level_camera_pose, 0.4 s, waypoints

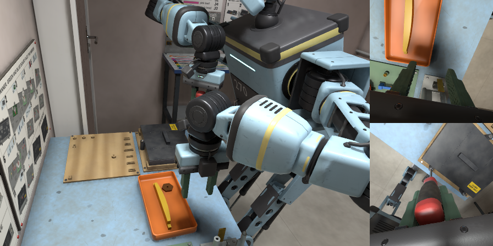R 79 358 756, 1 100 0, -91 1 41, 29. L 69 441 481, 0 100 0, 96 0 27, 51. Base. Camera 1399, 4 48 88, 100 -9 0
R520589439501600500409501541029 L517610370500600500596500527051 B500500500

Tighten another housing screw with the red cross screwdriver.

R520590439501600499484501599000
